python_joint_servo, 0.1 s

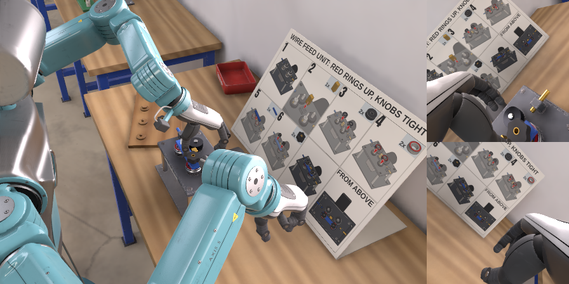R joints 112 74 -68 110 81 -83 32, 546 -368 191, 1 0 -100, 100 6 0, 18, tips 15 23 124, 15 70 125, 7 44 74. L joints 129 3 -94 97 75 -83 88, 523 -77 147, 0 0 -100, -99 13 0, 58, tips 11 -3 124, 24 -76 125, 7 -76 125. Torso joints 147. Base. Camera 263 -729 773, 30 70 -65, 92 -38 2
right.servo_j([1.959, 1.295, -1.192, 1.922, 1.409, -1.456, 0.558])
right.gripper.move(0.018)
right.move_thumb(0.015, 0.023, 0.124)
right.move_index(0.015, 0.070, 0.125)
right.move_middle(0.007, 0.044, 0.074)
left.servo_j([2.249, 0.061, -1.638, 1.689, 1.306, -1.442, 1.540])
left.gripper.move(0.058)
left.move_thumb(0.011, -0.003, 0.124)
left.move_index(0.024, -0.076, 0.125)
left.move_middle(0.007, -0.076, 0.125)
torso.move(0.147)
base.move(0.000, 0.000, 0.000)

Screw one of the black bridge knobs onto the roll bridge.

right.servo_j([1.962, 1.296, -1.189, 1.921, 1.411, -1.459, 0.556])
right.gripper.move(0.019)
right.move_thumb(0.015, 0.024, 0.124)
left.servo_j([2.241, 0.037, -1.635, 1.630, 1.298, -1.435, 1.506])
left.gripper.move(0.044)
left.move_thumb(0.009, -0.018, 0.124)
left.move_middle(0.007, -0.076, 0.126)
torso.move(0.146)
